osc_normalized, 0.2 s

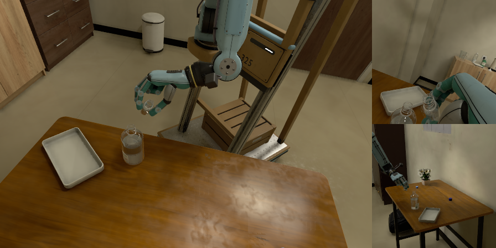R 683 215 171, 55 -2 -83, 62 -66 43, 21, tips 15 26 125, 24 61 125, 7 64 126, -10 42 56, -22 42 51. Camera 880 635 576, -45 -55 -71, -83 55 10

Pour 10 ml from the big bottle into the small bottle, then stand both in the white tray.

[0.067, -0.037, -0.004, -0.152, 0.020, 0.009, 0.87, 0.000, 0.000, 0.000, 0.000, 0.000, 0.000, 0.000, 0.000, 0.000, 0.000, 0.000, 0.000, 0.000, 0.000, 0.000]
